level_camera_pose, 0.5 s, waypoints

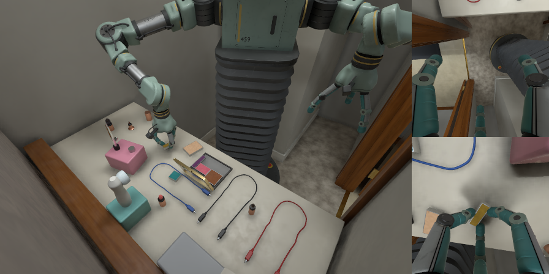R -182 622 634, 0 100 0, -55 0 83, 27, tips 0 -19 149, 20 11 147, -20 11 147. L 395 392 515, 0 100 0, -97 0 22, 142, tips 0 82 147, 71 -41 147, -71 -41 147. Base. Camera 652, -2 68 73, 100 3 0
R455655409500600500445500583027t500500500i500500500m500500500 L599598379500600500403500522142t500500500i500500500m500500500 B500500500

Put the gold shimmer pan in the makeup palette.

R455655409500600500445500583023t500503499i500498500m500498500
